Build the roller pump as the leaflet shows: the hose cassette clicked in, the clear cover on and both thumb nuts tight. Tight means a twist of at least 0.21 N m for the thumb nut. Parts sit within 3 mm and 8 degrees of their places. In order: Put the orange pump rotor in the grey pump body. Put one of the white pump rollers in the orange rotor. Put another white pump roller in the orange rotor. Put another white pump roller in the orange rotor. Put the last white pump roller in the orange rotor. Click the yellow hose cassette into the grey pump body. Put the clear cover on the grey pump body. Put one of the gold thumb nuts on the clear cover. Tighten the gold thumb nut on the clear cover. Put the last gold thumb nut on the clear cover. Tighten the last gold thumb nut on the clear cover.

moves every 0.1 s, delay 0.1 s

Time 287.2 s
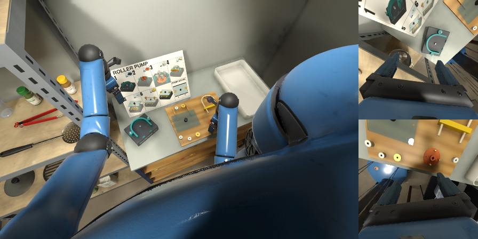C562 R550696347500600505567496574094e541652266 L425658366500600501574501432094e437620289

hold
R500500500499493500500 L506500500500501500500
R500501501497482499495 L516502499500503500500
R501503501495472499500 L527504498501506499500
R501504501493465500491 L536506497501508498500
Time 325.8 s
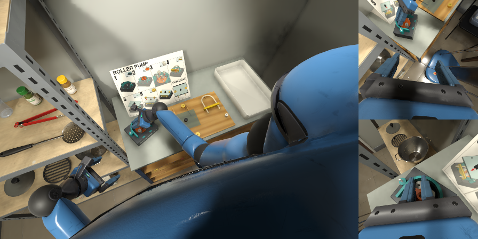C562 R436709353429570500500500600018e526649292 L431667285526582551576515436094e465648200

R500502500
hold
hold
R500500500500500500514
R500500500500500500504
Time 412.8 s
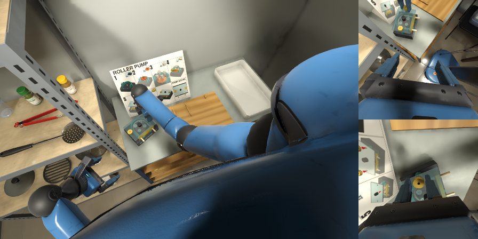C562 R456707364500600500569500428036e510640306 L431667285526582551576515436094e465648200

R500500500500443500500
R500500500500443500483
R500500499500443500500
R500499499500451500500
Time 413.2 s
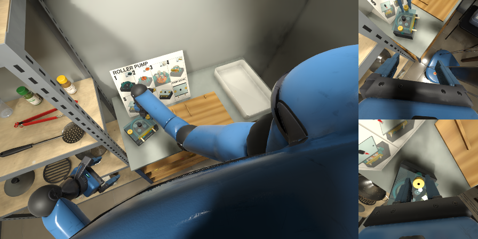C562 R456707364500600500600500508036e510639306 L431667285526582551576515436094e465648200

R501499500500492500500
R501500500500535500500
R500500500500553500500
R500500500500557500500
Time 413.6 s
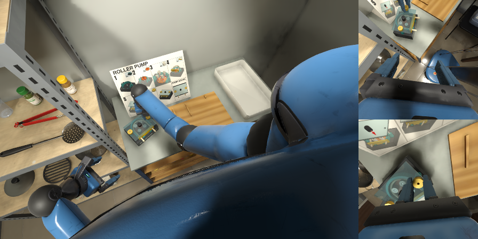C562 R456707364500600500600500500026e510640306 L431667285526582551576515436094e465648201

R500500500500557500500
R500500500500557500490
R500500500500557500500
R500500500500557500500
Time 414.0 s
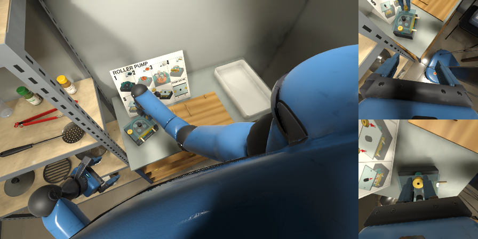C562 R456707364500600500564500423026e510640306 L431667285526582551576515436094e465648201

R499500500500557500500
R499500501500557500500
R499500501500557500500
R499500501500557500500
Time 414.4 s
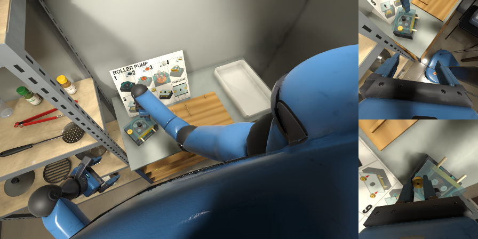C562 R456707364500600500482500402026e510640306 L430667285526582551576515436094e465648201

R499500501500558500500
R499500501500558500500
R500500502500557500500
R500500502500557500500
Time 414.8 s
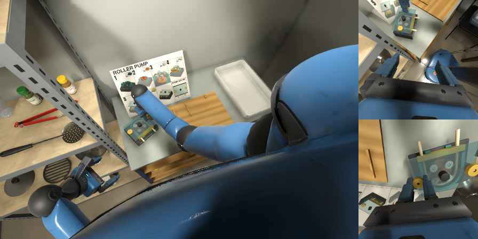C562 R456707364500600500412500452026e510640306 L431667285526582551576515436094e465648201

R500500502500557500500
R500500502500557500500
R500501502500557500500
R500501502500557500500
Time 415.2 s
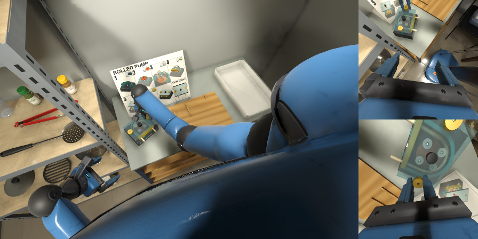C562 R456707364500600500407500537026e510640306 L431667285526582551576515436094e465648201

R500500502500557500500
R501500502500557500500
R501500501500558500500
R501500501500558500515
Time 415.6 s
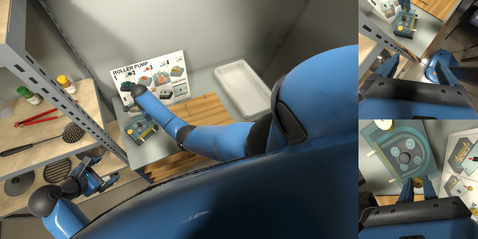C562 R456707364500600500469500595026e511640306 L431667285526582551576515436094e465648201

R501500501500557500510
R501501501500553500500
R501500501500533500500
R500500500500511500500
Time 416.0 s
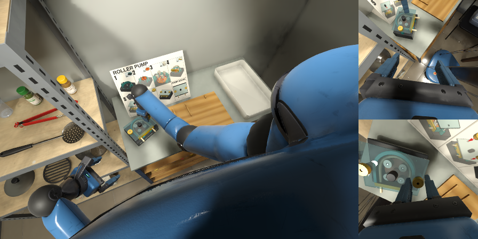C562 R456707364500600500547500588038e510640306 L431667285526582551576515436094e465648201

hold
hold
hold
hold
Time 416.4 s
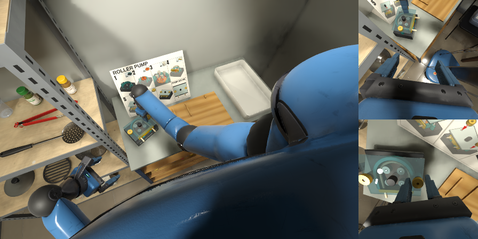C562 R456707364500600500551500586036e510640306 L431667285526582551576515436094e465648201

hold
R500499500500476500500
R500499500500451500500
R500500500500443500500
R500500500500443500500
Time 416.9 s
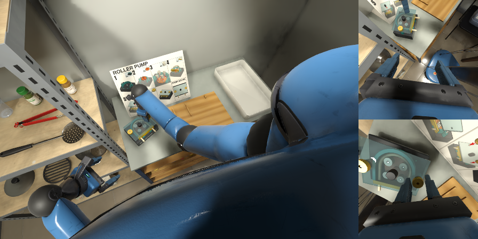C562 R456707364500600500505500600036e510640306 L431667285526582551576515436094e465648200

R500500500500443500500
R500499500500443500500
R501499500500443500500
R501500500500443500500
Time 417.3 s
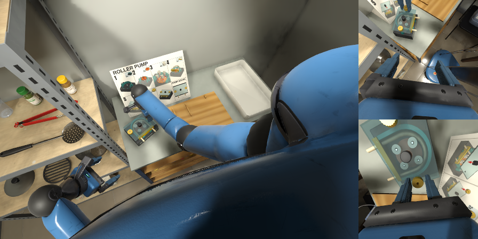C562 R456707364500600500426500568036e510640306 L431667285526582551576515436094e465648200

R500501500500443500500
R500500500500443500500
R500499500500443500500
R500500499500443500500
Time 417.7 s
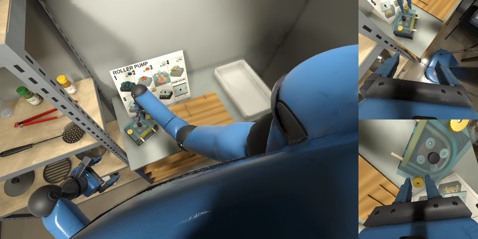C562 R456707364500600500401500486036e510640306 L431667285526582551576515436094e465648200

R500500499500443500500
R500499500500443500500
R500499500500443500500
R500500500500443500500
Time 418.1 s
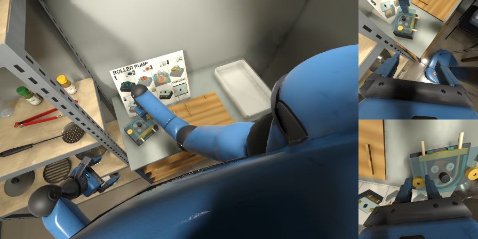C562 R456707364500600500447500415036e510640306 L431667285526582551576515436094e465648200

R500500500500443500500
R500500500500443500500
R500500500500443500500
R500500500500443500500
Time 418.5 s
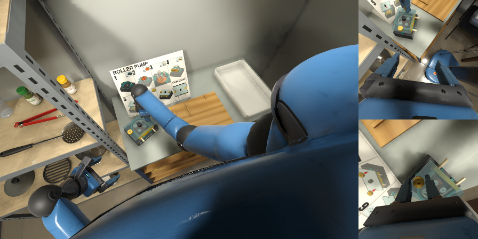C562 R456707364500600500532500405036e510640306 L431667285526582551576515436094e465648200

R500499500501443500500
R500499500501443500500
R500500500500443500500
R500500500500443500483
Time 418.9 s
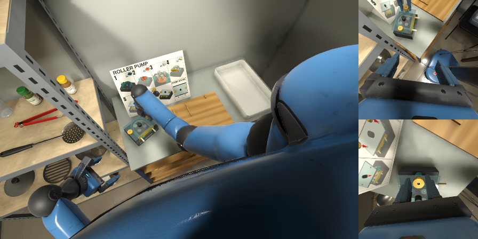C562 R456707364500600500594500465036e510640306 L431667285526582551576515436094e465648200

R500500500500443500500
R500500500500451500500
R500499500500492500500
R501499500500535500500
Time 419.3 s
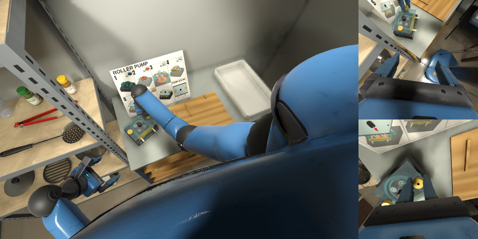C562 R456707364500600500594500535027e510640306 L431667285526582551576515436094e465648200

R501499500500554500500
R500499500500557500500
R500499500500557500490
R500499500500557500500
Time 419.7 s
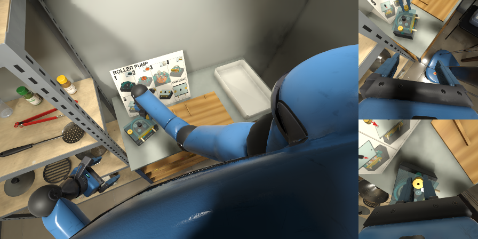C562 R457707364500600500591500458026e510640306 L431667285526582551576515436094e465648200

R500500500500557500500
R499500500500557500500
R499499500500557500500
R499499500500557500500
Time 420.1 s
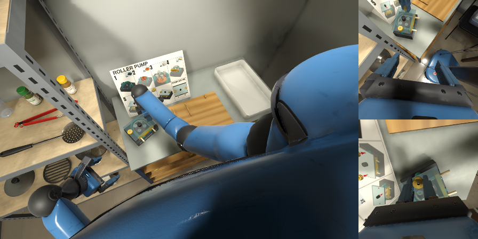C562 R457708364500600500525500403026e510640306 L430667285526582551576515436094e465648201

R499499501500558500500
R499499501500557500500
R499499501500557500500
R499500502500557500500
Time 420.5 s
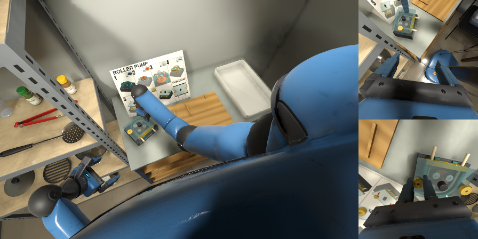C562 R457708364500600500441500419026e510640306 L431667285526582551576515436094e465648201

R499500502500557500500
R499500502500557500500
R500500502500557500500
R500499502501557500500
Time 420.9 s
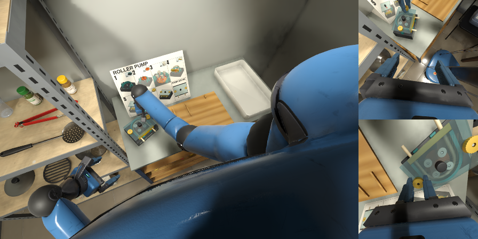C562 R456708364500600499400500494026e510640306 L431667285526582551576515436094e465648201

R500499502501558500500
R500499502500558500500
R501500502500557500500
R501500502500557500500
